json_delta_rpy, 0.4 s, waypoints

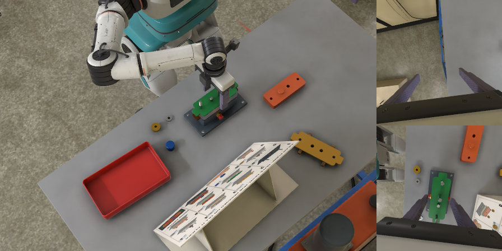R 436 -176 1013, 0 0 -100, 100 -5 0, 74. L 493 453 1059, 0 0 -100, 0 -100 0, 128. Base. Camera 1082 -727 2562, -36 24 -90, 65 76 -6

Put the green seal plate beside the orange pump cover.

{"right": {"position": {"x": -0.1, "y": -0.6, "z": -2.9}, "rotation": {"roll": 0.0, "pitch": 0.0, "yaw": 0.5}}}
